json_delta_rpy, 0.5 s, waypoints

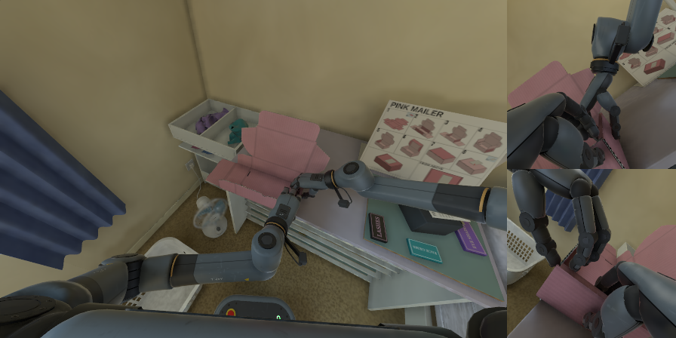R 503 -159 799, 5 13 -99, 39 91 14, 3, tips 15 40 122, 25 59 123, 6 61 123, -14 62 120. L 435 -115 838, 56 -25 -79, -73 31 -61, 19, tips 18 -32 124, 25 -64 123, 6 -72 124, -15 -73 121. Base. Head 3 48. Camera 127 5 1362, 67 3 -74, 5 -100 0

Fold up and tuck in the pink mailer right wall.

{"right": {"position": {"x": 0.0, "y": 0.0, "z": -2.0}, "rotation": {"roll": 0.3, "pitch": 0.4, "yaw": -0.1}, "grip": 0.00, "thumb": {"thumb_x": 5.7, "thumb_y": 30.3, "thumb_z": -15.8}, "index": {"index_x": -1.7, "index_y": -16.7, "index_z": -7.7}, "middle": {"middle_x": 0.0, "middle_y": -7.9, "middle_z": -3.4}, "ring": {"ring_x": 0.0, "ring_y": -4.5, "ring_z": -1.5}}, "left": {"position": {"x": 0.0, "y": 0.0, "z": -2.0}, "rotation": {"roll": -0.2, "pitch": -0.1, "yaw": 0.0}, "grip": 0.15, "thumb": {"thumb_x": 0.4, "thumb_y": -0.3, "thumb_z": -0.7}, "index": {"index_x": -0.5, "index_y": 8.5, "index_z": -2.7}, "middle": {"middle_x": 0.0, "middle_y": -0.1, "middle_z": 0.0}, "ring": {"ring_x": -0.5, "ring_y": 0.0, "ring_z": 0.0}}, "base": {"forward": 0.0, "left": -0.1, "turn_left": 0.0}, "head": {"pan": 0.2, "tilt": 0.0}}
